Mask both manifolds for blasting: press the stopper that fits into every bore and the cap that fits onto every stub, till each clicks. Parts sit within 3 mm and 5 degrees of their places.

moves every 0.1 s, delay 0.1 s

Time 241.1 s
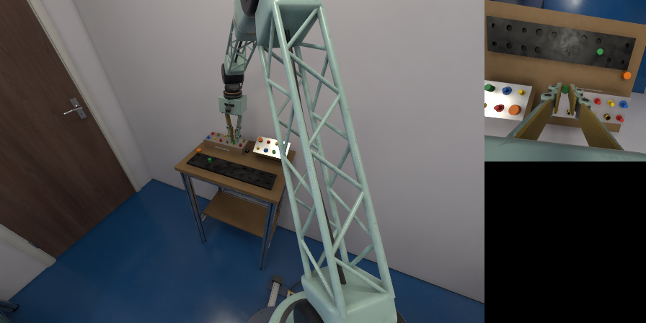C539 R486630462502600498408502539019e513488366 E479539

R507502537
R506502537
R504505528
R503508518
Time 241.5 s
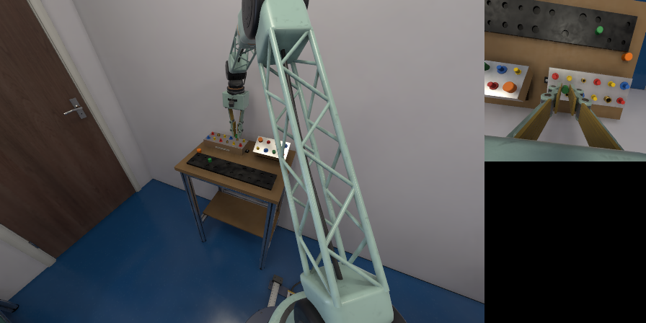C539 R489631477502600497408503539019e514498376 E479539

R502511510
R500512504
R499507501
hold
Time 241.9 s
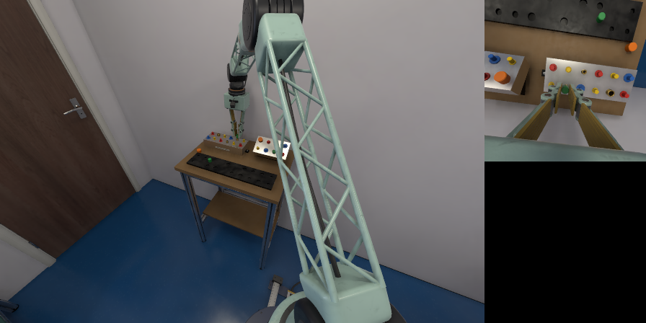C539 R490635481502600498408502539019e513500379 E479539

hold
hold
R500500500501500500500
R499501500
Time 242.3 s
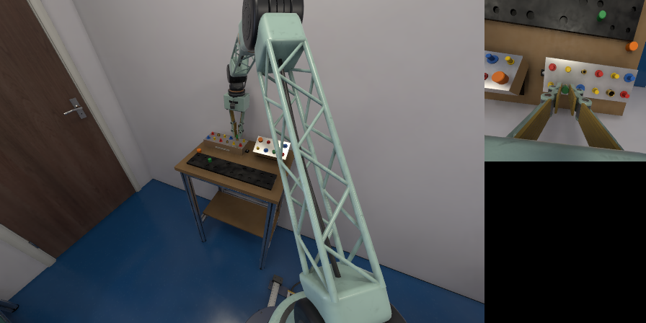C539 R490635481502600499408502539019e513500378 E479539

R499502500
R500503500
R500504500
R500504500
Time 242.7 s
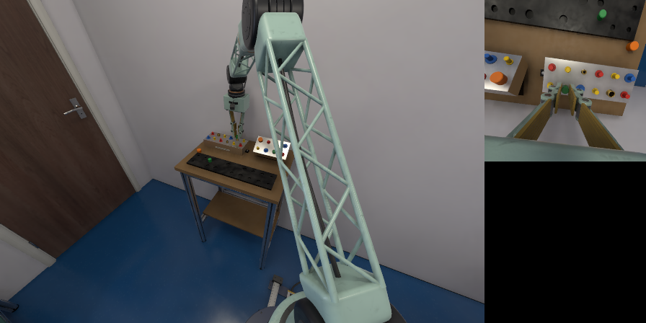C539 R489636481502600500408502539019e513500378 E479539

R500504500
R500503500
R500503500
R500504500
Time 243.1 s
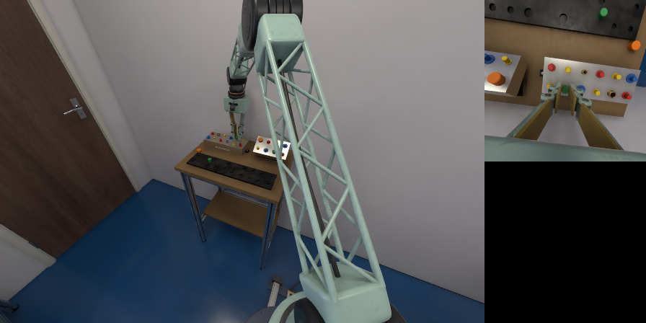C539 R489638481502600500408502539019e513501379 E479539

R500503500
R500503500
hold
R500502500
